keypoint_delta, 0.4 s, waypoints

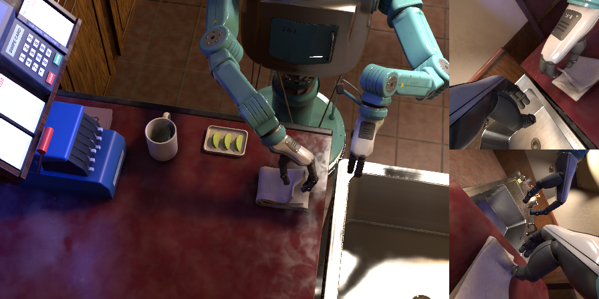R 177 1542 809, 1 92 -40, 93 -16 -34, 32, tips 15 23 125, 21 70 125, 4 69 125. L 316 1501 840, -2 100 -8, 21 8 97, 24, tips 15 -27 125, 21 -66 126, 4 -66 125. Camera 1612, 0 86 51, 100 0 0

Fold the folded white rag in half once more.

R492467517509497489499494490t500502500i500500500m500501500 L500500500501500505499500496t500500500i500500500m500500500
